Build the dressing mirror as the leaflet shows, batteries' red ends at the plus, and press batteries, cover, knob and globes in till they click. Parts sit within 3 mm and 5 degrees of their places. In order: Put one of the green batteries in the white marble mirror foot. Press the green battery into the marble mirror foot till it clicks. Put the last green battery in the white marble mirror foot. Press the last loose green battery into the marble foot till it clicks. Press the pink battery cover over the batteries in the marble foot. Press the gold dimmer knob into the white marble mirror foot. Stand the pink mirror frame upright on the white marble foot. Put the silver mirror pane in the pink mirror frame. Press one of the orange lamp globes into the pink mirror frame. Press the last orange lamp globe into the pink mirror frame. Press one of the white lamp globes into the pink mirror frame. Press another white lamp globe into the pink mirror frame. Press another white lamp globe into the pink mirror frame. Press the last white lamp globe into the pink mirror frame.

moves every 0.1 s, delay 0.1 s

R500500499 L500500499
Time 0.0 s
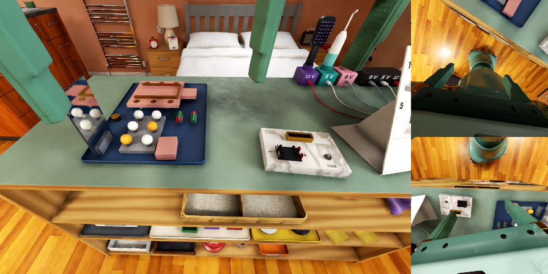C544 R527519297499600500403499477110e595492291 L462515270500600499597500524110e397489250 E486544

E490498
E464493
R500499500 E431486
E404481
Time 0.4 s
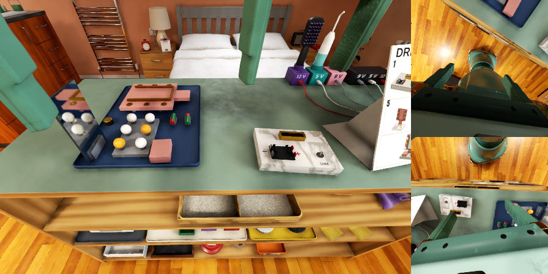C543 R522520298499600500405499470110e590493297 L459515267500600499595500531110e396490242 E482543

E395479
E409482
E440488
hold
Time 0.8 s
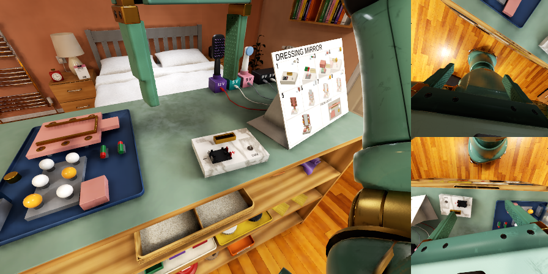C539 R493521301499600500424499435110e556494326 L448517247501600499575500566110e399491199 E459539

hold
hold
hold
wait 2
R501499499 L500499500
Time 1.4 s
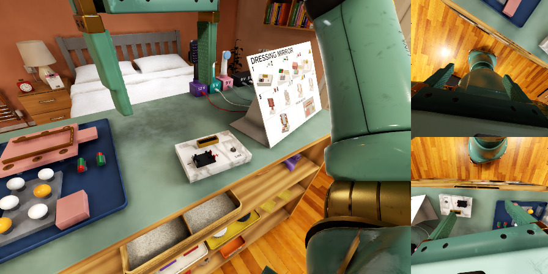C538 R488521300499600500429499430110e549495330 L447518243501600499570500571110e402492192 E455538

R501495499e501496499 L501495499e502495498
R502488498e503489496 L502488498e505487495
R502481498501500501500e504481494 L503480498501500501500e507480493
R502475498e505476492 L502475498e509475492
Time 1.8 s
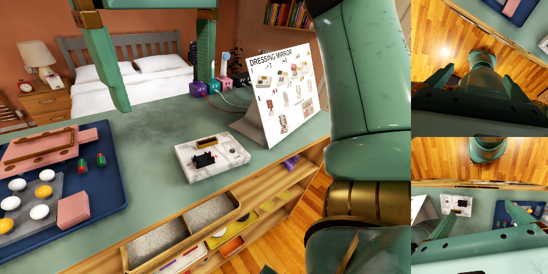C538 R488521300499600499429499430110e549494329 L446517243501600499570500571110e402491192 E455538

R501472499e505473490 L501472499e510473491
R501475499e504475491 L500475499e509475492
R501478499e504478493 L500479499e507478494
R500481500e503479495 L500481500e505479495
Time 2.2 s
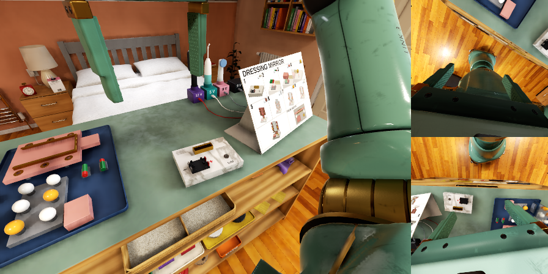C538 R485519303499600500429499430110e548493329 L443515246500600500570500571110e402490192 E455538

R500479500e503477494 L501479500e506477495
R500477500e503476493 L501477500e507476494
R500478500e503476493 L500478500e507477494
R500479500e503477494 L499479500e506478495
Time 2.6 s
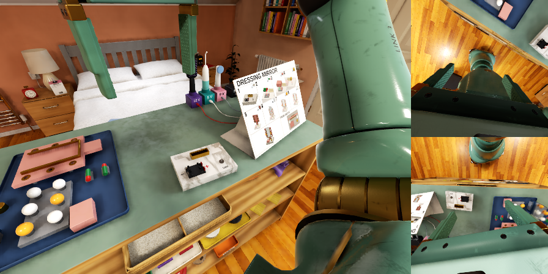C538 R481520307499600500429499430110e545494330 L440516250500600500570500571110e402491193 E455538

R499479501e502477494 L499479500e506477495
R499480501500500500500e502478495 L500480501500500500500e505478496
R500485501e502480497 L500484501e503480497
R500492501e502487498 L499492501e501488498
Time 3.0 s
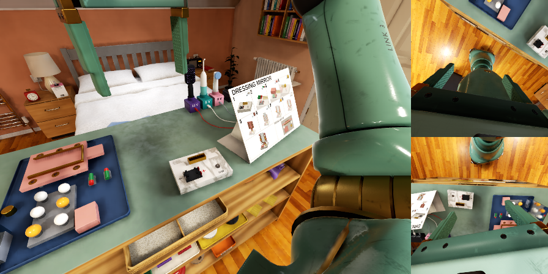C538 R478521310499600500429499430110e543494331 L437517253500600500570500571110e401491194 E455538

R499498500499500500500
R499500500
hold
L501498499500500500500
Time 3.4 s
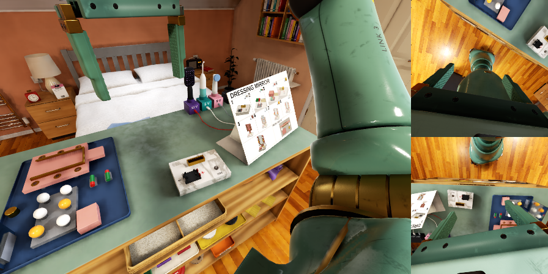C538 R477523311499600499429499430110e543493331 L435519254500600500570500571110e401490194 E455538

hold
B501503497
B503510491
B507519482
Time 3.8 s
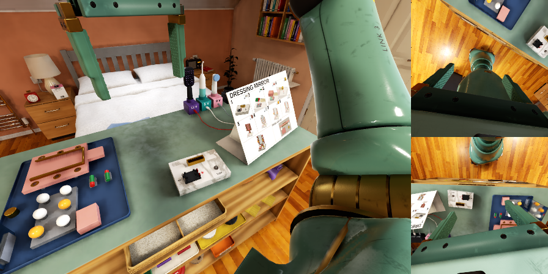C538 R477523311499600499429499430110e543493331 L435518254500600499570500571110e401490194 E455538

B510529472
B514538463
B517547455
B521553449
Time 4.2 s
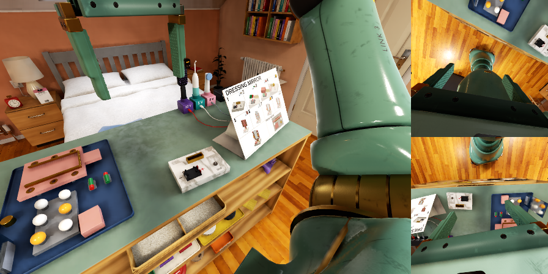C538 R477523311499600499429499430110e543493331 L435518254500600499570500571110e400490194 E455538

B523558444
B525563439
B525566436
B526566436
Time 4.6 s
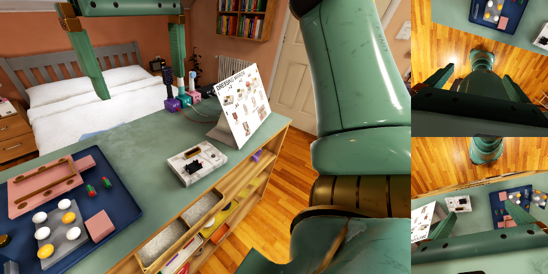C538 R477522311499600499429499430110e544493333 L435518254500600499570500571110e404490194 E455538

B526565437
B525563439
B523560443
B520554448
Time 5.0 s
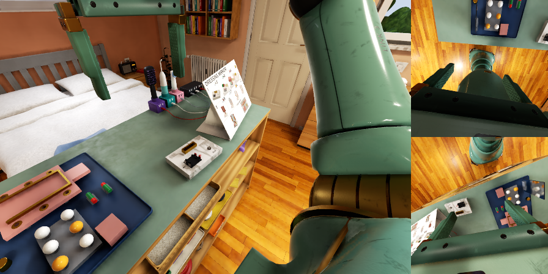C538 R477522311499600499429499430110e544493333 L435519254500600499570500571110e404490194 E455538

B518548454
B515540462
B511531470
R502500501 B507522479
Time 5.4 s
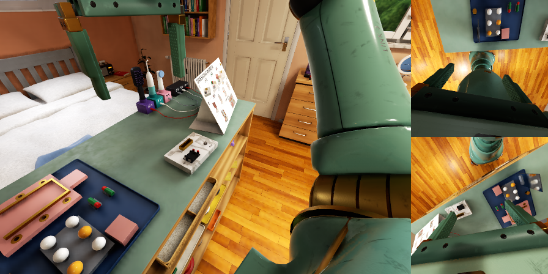C538 R477522311499600499429499430110e544493332 L435519254500600500570500571110e403490194 E455538

B504512489
hold
hold
hold
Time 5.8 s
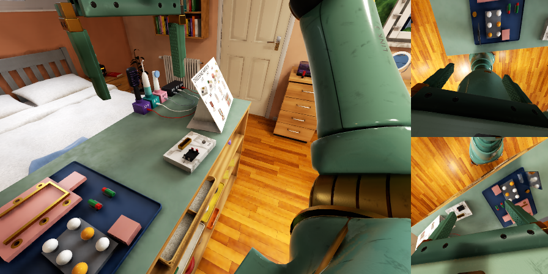C538 R477523311499600499429499430110e543493331 L435518254500600500570500571110e401490195 E455538

hold
hold
E510506
E531519
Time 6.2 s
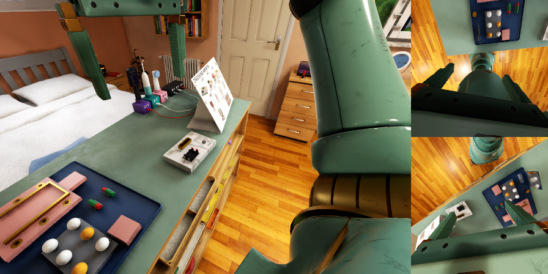C538 R477523311499600499429499430110e543493331 L435518254500600499570500571110e401490195 E455538

E554532
E562537
E548529
hold
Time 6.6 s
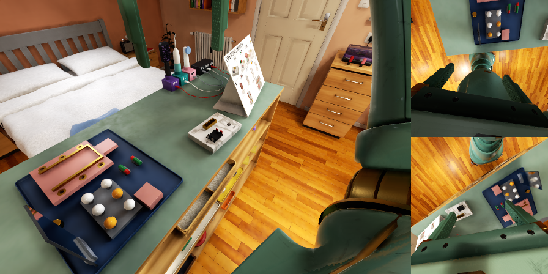C545 R494520315499600500416499445110e563491322 L442516268500600499583500556110e396488216 E466545

hold
hold
hold
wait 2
R494511502500500500460 L491505496
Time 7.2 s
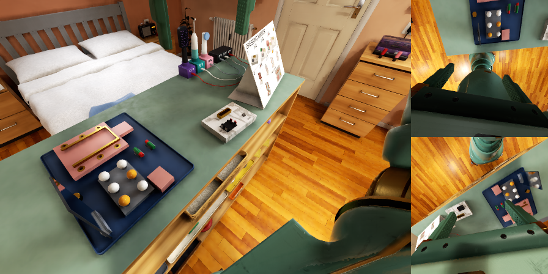C547 R499519316499600500413499451110e569490318 L444515272500600499586500551110e395487223 E470547

R486524506500503500460 L480511492500497500500
R476538511500513500460 L464518488500488500500
R469546515500524500460 L452523485500479500500
R469546516500534500468 L447526481500472500500
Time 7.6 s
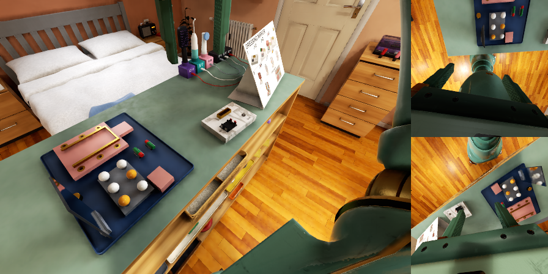C547 R494528319499600500410499457053e564494322 L436519269500600500583500556110e390491218 E470547

R470541515500541500500 L446527479500467500500
R471539513500544501500 L447526479500465500500
R470540512501545501500 L448525479499466501500
R470540512501545500500 L449525479499466501500
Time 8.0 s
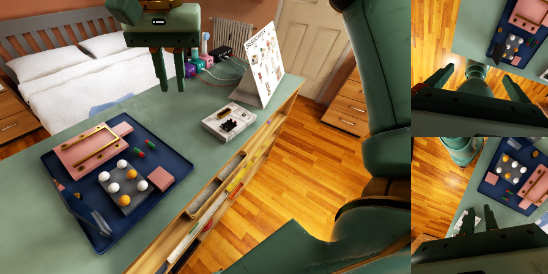C547 R482546325499600500400499510021e554504329 L414530261501600500550499586110e379503201 E470547

R471538512500544500500 L449526478500467501500
R472536513500544501500 L451525478500473501500
R473536514501544501500 L455523481500481501500
R473537515501544500500 L467516487500490501500
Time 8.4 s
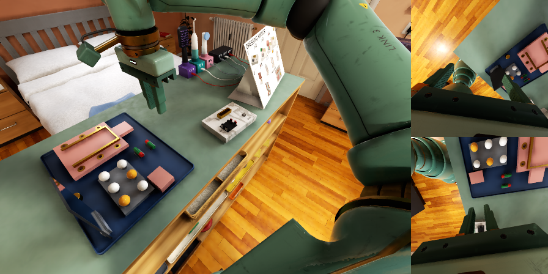C547 R472560330500600500420500560021e543514332 L395540253501600500512500599110e375514186 E470547

R472537515501545500500 L479510492
R472537515501544501500 L491504496
R472537515501544501500e473532497
R473537515501544501500
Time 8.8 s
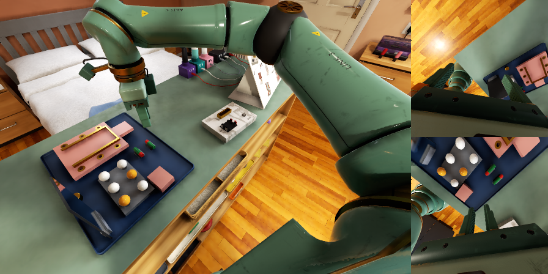C547 R460578336501600500479500598021e531525332 L382547248501600500499500600110e375520180 E470547

R473538514501544501500
R473542514501543501500
R473545513501541500500
R475547512501530500500
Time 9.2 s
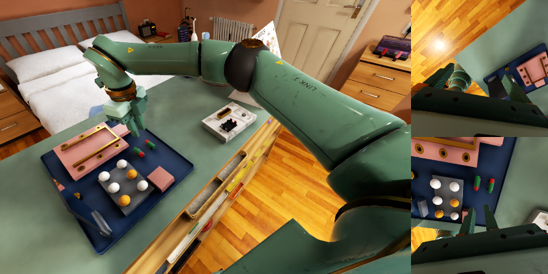C547 R449594341501600500540500592021e519538329 L382546248500600500499500600110e375520180 E470547

R478545510501517501500
R486535507501508501500
R493522503
R497511502
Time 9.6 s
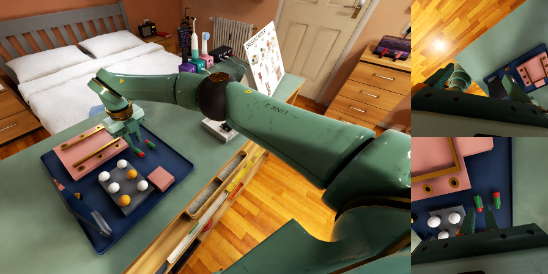C547 R440612344501600499565500576021e507549320 L382546248500600500499500600110e375520180 E470547

R499506500
hold
hold
hold
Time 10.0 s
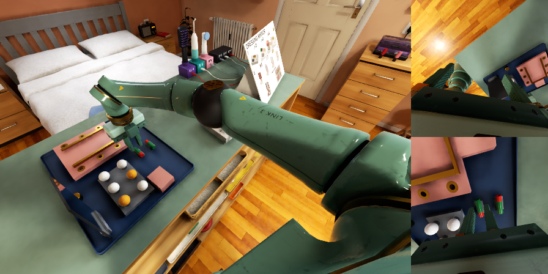C547 R439615345501600500566499575021e505551319 L382546248500600500499500600110e375520180 E470547

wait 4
R501499500
hold
hold
hold
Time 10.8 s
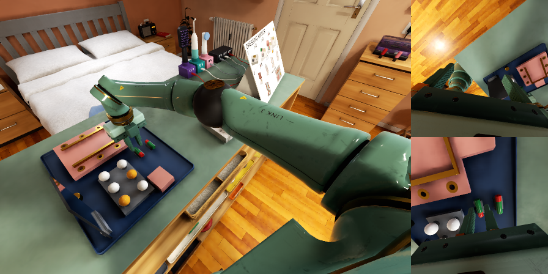C547 R440615345501600500566499575021e505551319 L382546248500600500499500600110e375520180 E470547

R502504497
R503508494
R503511494
R502511496
R501510498
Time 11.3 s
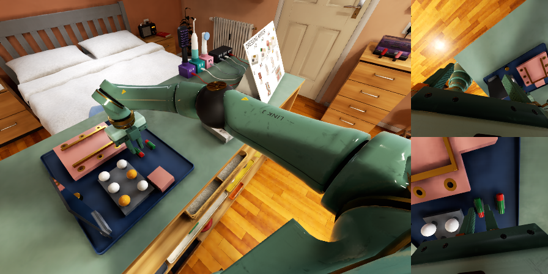C547 R440618343501600501566499575021e507552320 L382546248500600500499500600110e375520180 E470547

R501508499
hold
hold
R500500500500500500479
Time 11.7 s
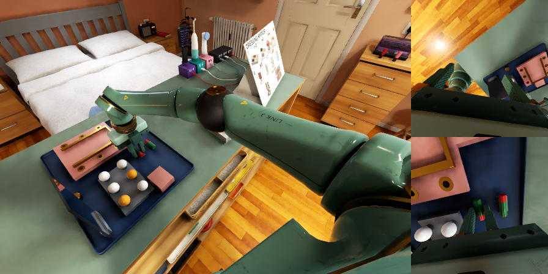C547 R441621343501600500566499575021e507554320 L382546248500600500499500600110e375520180 E470547

hold
hold
hold
hold
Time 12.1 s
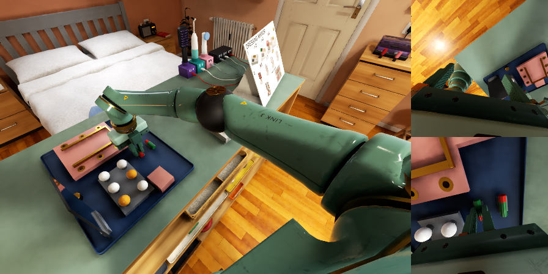C547 R441622343501600500566499575013e506554319 L382546248500600500499500600110e375520180 E470547

hold
R501491500
R504482501500499500500
R517473507500497500500
R533470513499492500500
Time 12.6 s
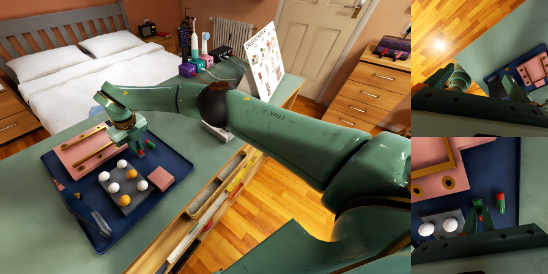C547 R442617343501600501565499576013e508552321 L382546248500600500499500600110e375520180 E470547

R547473519499482500500
R554480522499471500500e554487525
R559486524499464499500e557489520
R563488526500462499500
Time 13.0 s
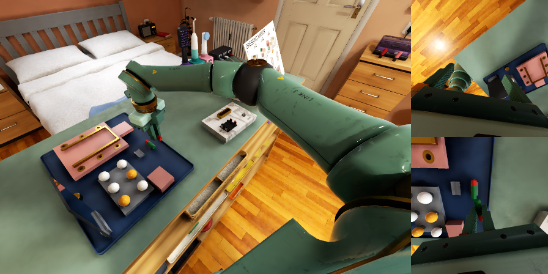C547 R461607352500600501539499592013e526546332 L382547248500600500499500600110e375520180 E470547

R563492526500461499500
R563495527500461500500
R562497527499461500500
R563497528499461499500
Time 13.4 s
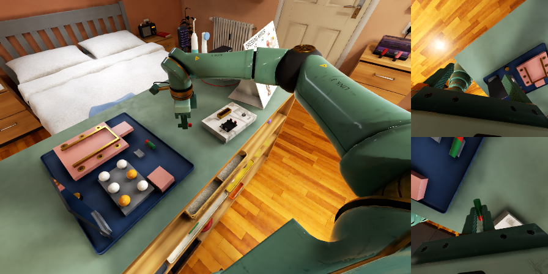C547 R486605363499600501485499599013e550541337 L382546248500600500499500600110e375520180 E470547

R563499528500462499500
R561502526500466500500
R556507521500475500500
R548510516500485499500
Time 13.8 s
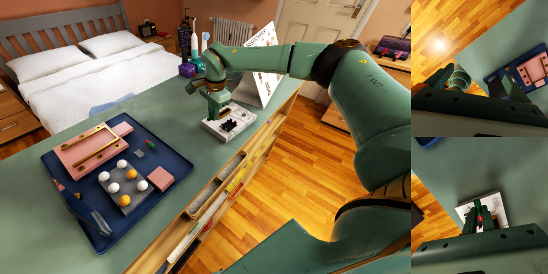C547 R511605375499600500438499579013e569538335 L382546248500600500499500600110e375520180 E470547

R531512509
R516512504500498500500
R506509501
R502505499
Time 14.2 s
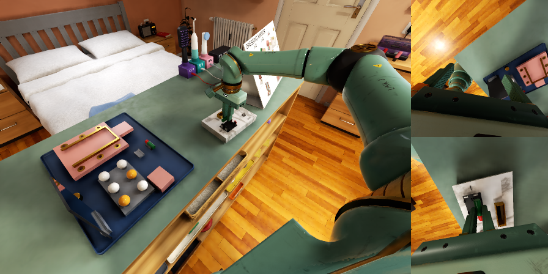C547 R522610379499600500431500573013e577539333 L382546248500600500499500600110e375520180 E470547

hold
hold
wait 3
R500503499501500499500
R500507499
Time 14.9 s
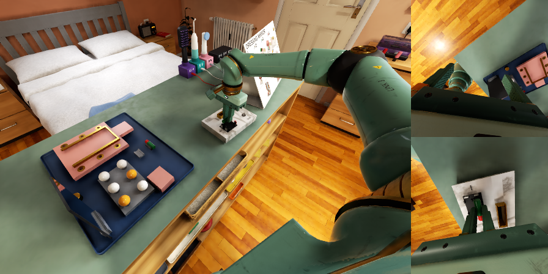C547 R522611378499600500432499573013e577540333 L382546248500600500499500600110e375520180 E470547

R500509498
R500507499500500500514
R500504499500500500505
hold
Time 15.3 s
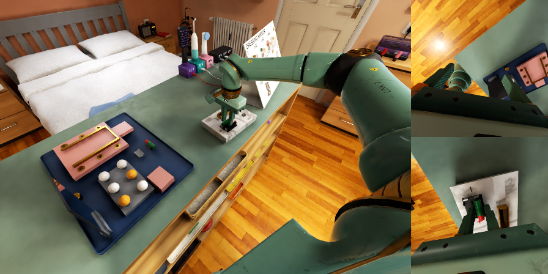C547 R522614378500600501432500573026e577542333 L382546248500600500499500600110e375520180 E470547

hold
R500498500
R500495500
R500491499
R501489499
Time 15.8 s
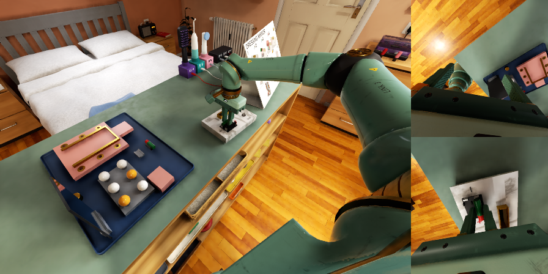C547 R522614378500600501432500573018e577541333 L382546248500600500499500600110e375520180 E470547

R501489500500500500482
R500491500
R499494499
R499498499
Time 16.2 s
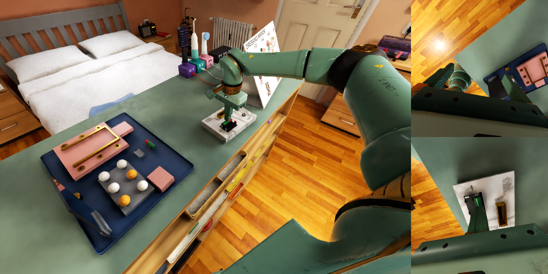C547 R522609378500600501432499573000e577539333 L382546248500600500499500600110e375520180 E470547

R500502500
R501507500
R501510500
R501511499
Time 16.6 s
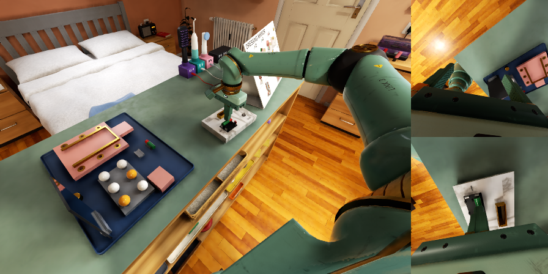C547 R522610378500600501432500573000e577540333 L382546248500600500499500600110e375520180 E470547

R500510499
R501509498
L500500500
hold
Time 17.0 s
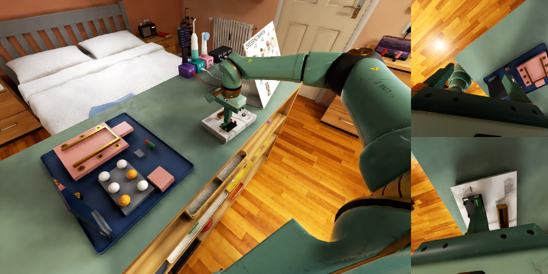C547 R522613378500600502432499573000e577541334 L382547248500600500499500600110e375520180 E470547

R501505499499500500500
hold
hold
R500494499
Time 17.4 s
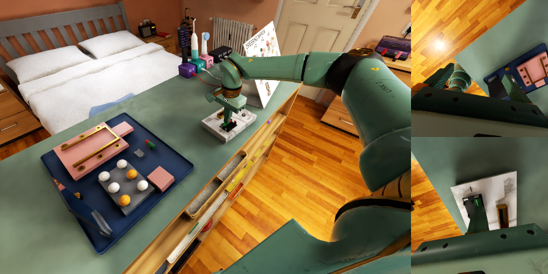C547 R522613378500600501432499573000e577541333 L382547248500600500499500600110e375520180 E470547

R495483498500501499500
R478475492500507500500
R460477485500515500500
R446485481500527500500
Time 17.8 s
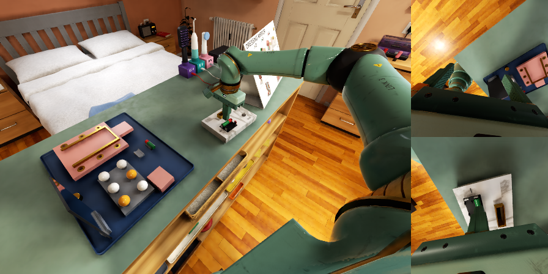C547 R519607377500600501435499576000e575539334 L382546248500600500499500600110e375520180 E470547

R440493481500537500500
R438499480500542500500
R437501480500543500521
R436503478500544501500
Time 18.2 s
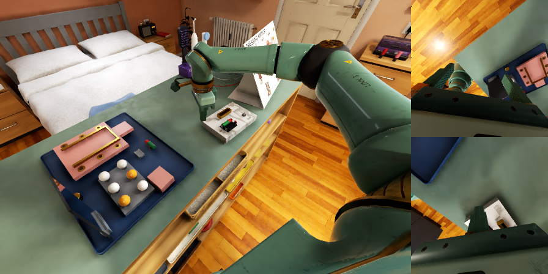C547 R499604370501600501469500595000e559539337 L382547248500600500499500600110e375520180 E470547

R436504478501544501500
R437506479501543501500
R439508481501541501500
R444514482500531501500
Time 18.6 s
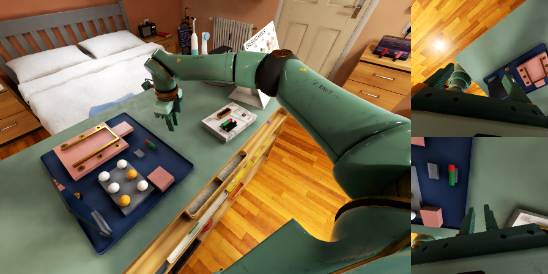C547 R469605359501600500538499593021e536543335 L382547248500600500499500600110e375520180 E470547

R453519485500519500500
R471519491501509500500
R486514497
R496509501
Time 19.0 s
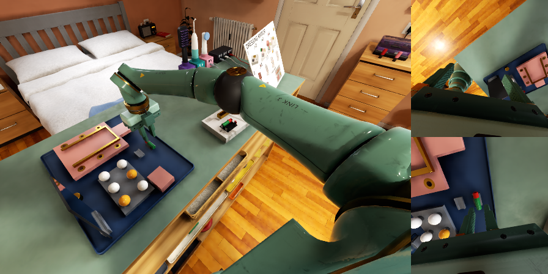C547 R450612352502600500565499576021e515549326 L382547248500600500499500600110e375520180 E470547

R499506501
hold
hold
hold
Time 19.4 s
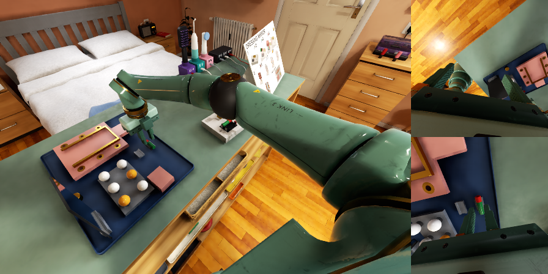C547 R449615352501600500566499575021e513550325 L382547248500600500499500600110e375520180 E470547

hold
hold
R500505500
R501510501
R501512501500501501500
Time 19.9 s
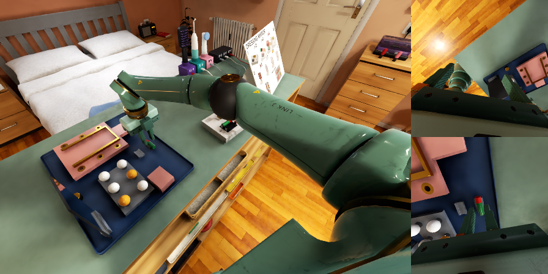C547 R449617352501600500566499575021e513551325 L382547248500600500499500600110e375520180 E470547

R501511501
R500510500500500500500
R500507500
R500503500500500500500
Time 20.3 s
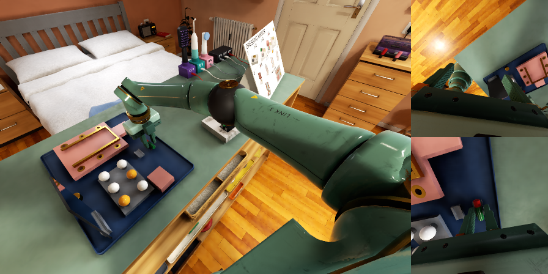C547 R449621353501600500566499575021e513553324 L382547248500600500499500600110e375520180 E470547

hold
hold
R500501500500500500479
hold
hold
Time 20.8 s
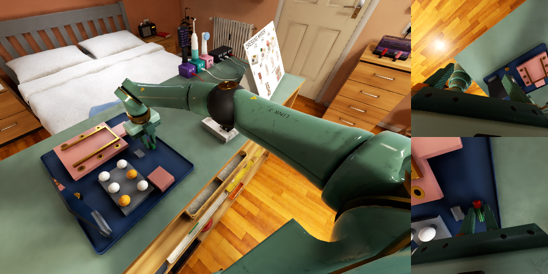C547 R449622353500600500566500575015e512554324 L382547248500600500499500600110e375520180 E470547

hold
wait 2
R501493500
R504483500
R517473504501504501500
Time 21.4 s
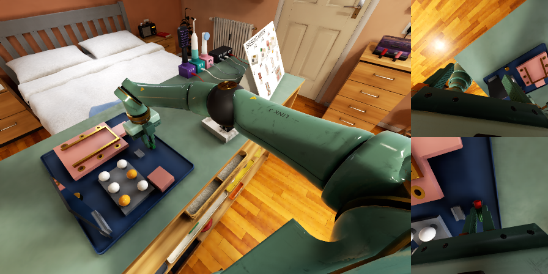C547 R449621353501600500566500575013e513553324 L382547248500600500499500600110e375520180 E470547

R534470509501511502500
R548473512502523504500e561493526
R555480512503534505500
R557487512503540507500
